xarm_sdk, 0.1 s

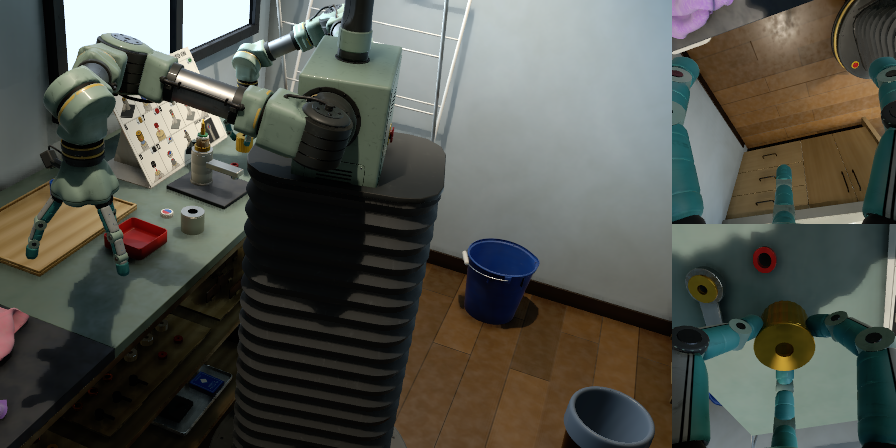R 368 -572 874, 0 0 -100, 48 -88 0, 43, tips 0 -28 146, 25 15 146, -26 16 146. L 348 492 1138, 0 0 -100, 0 -100 0, 142, tips 0 82 147, 71 -41 147, -71 -41 147. Base. Camera -111 1419 1786, 8 -86 -50, -98 -15 11
right.set_servo_cartesian([367.7, -572.4, 874.3, -179.9, 0.2, 28.9])
right.set_gripper_position(257)
right.move_thumb(0.0, -28.4, 145.5)
right.move_index(25.0, 14.8, 145.5)
right.move_middle(-26.4, 16.3, 145.7)
left.set_servo_cartesian([347.7, 491.8, 1137.8, -180.0, 0.1, 0.0])
left.set_gripper_position(850)
left.move_thumb(0.0, 82.0, 146.6)
left.move_index(71.1, -41.0, 146.5)
left.move_middle(-71.1, -41.0, 146.5)
base.move(0.0, 0.0, 0.0)

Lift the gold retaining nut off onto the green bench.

right.set_servo_cartesian([366.6, -575.3, 845.4, -179.8, 0.2, 23.9])
right.set_gripper_position(170)
right.move_thumb(0.0, 5.0, 126.7)
right.move_index(-15.3, -8.8, 115.0)
right.move_middle(13.9, -9.4, 115.6)
left.set_servo_cartesian([347.7, 492.1, 1137.7, -180.0, 0.1, 0.0])
base.move(-0.1, 0.0, 0.0)
